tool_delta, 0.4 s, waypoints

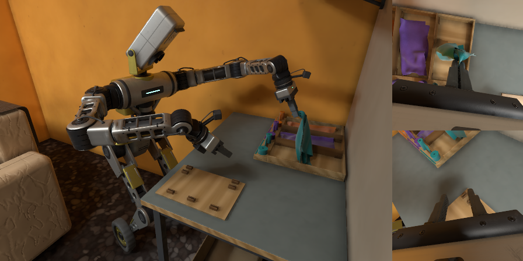R 92 422 711, 66 67 35, 47 0 -88, 42. L 396 361 892, 42 88 -21, -53 6 -84, 2. Base. Camera 1321, 0 44 90, 100 1 0

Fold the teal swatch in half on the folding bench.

R500500500 L535494462502520522498 B500500500
